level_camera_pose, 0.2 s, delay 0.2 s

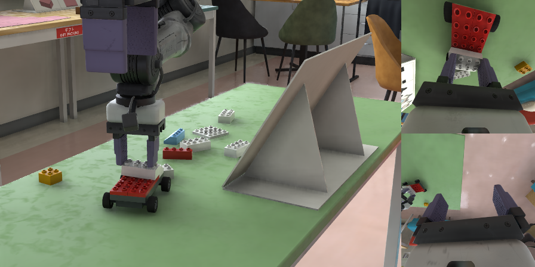R -76 106 633, 0 100 0, -20 0 -98, 94. L -110 375 1080, 1 100 -1, -98 1 18, 46. Base. Camera 1151, 0 29 96, 100 -2 0
R481527408500600500480500402094 L473594520501600499402501518046 B500500500

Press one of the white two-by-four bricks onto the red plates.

L473598520500600499402500518046
